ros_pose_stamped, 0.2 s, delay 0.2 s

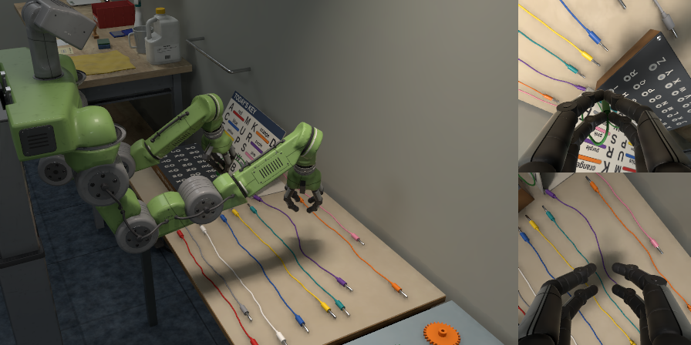R 644 -169 164, 18 25 -95, 81 -59 0, 21, tips 18 -18 147, 18 19 147, -18 18 147, -18 -18 147. L 530 142 161, 28 21 -94, -65 76 -2, 0, tips 18 4 147, 18 -6 149, -18 -3 146, -18 13 148. Base. Camera -111 -1356 1051, 40 78 -49, 89 -45 1
right_pose: {position: {x: 0.6436, y: -0.1687, z: 0.1635}, orientation: {x: -0.881, y: -0.448, z: -0.137, w: 0.072}}
right_gripper: {position: 0.0210}
right_thumb: {thumb_x: 0.0184, thumb_y: -0.0185, thumb_z: 0.1468}
right_index: {index_x: 0.0184, index_y: 0.0185, index_z: 0.1469}
right_middle: {middle_x: -0.0184, middle_y: 0.0184, middle_z: 0.1467}
right_ring: {ring_x: -0.0184, ring_y: -0.0183, ring_z: 0.1467}
left_pose: {position: {x: 0.5295, y: 0.1425, z: 0.1610}, orientation: {x: -0.342, y: 0.923, z: 0.053, w: 0.171}}
left_gripper: {position: 0.0000}
left_thumb: {thumb_x: 0.0184, thumb_y: 0.0040, thumb_z: 0.1472}
left_index: {index_x: 0.0184, index_y: -0.0060, index_z: 0.1485}
left_middle: {middle_x: -0.0184, middle_y: -0.0033, middle_z: 0.1463}
left_ring: {ring_x: -0.0184, ring_y: 0.0134, ring_z: 0.1476}
base: {forward: 0.0000, left: 0.0000, turn_left: 0.000}

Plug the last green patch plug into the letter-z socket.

right_pose: {position: {x: 0.6435, y: -0.1684, z: 0.1636}, orientation: {x: -0.881, y: -0.448, z: -0.138, w: 0.071}}
right_thumb: {thumb_x: 0.0184, thumb_y: -0.0186, thumb_z: 0.1468}
right_index: {index_x: 0.0184, index_y: 0.0186, index_z: 0.1469}
right_middle: {middle_x: -0.0184, middle_y: 0.0189, middle_z: 0.1467}
right_ring: {ring_x: -0.0184, ring_y: -0.0182, ring_z: 0.1468}
left_pose: {position: {x: 0.4509, y: 0.1989, z: 0.1699}, orientation: {x: -0.139, y: 0.971, z: 0.027, w: 0.193}}
left_thumb: {thumb_x: 0.0184, thumb_y: -0.0127, thumb_z: 0.1381}
left_index: {index_x: 0.0184, index_y: 0.0205, index_z: 0.1338}
left_middle: {middle_x: -0.0184, middle_y: 0.0177, middle_z: 0.1341}
left_ring: {ring_x: -0.0184, ring_y: -0.0126, ring_z: 0.1349}
base: {forward: -0.0001, left: 0.0000, turn_left: 0.000}
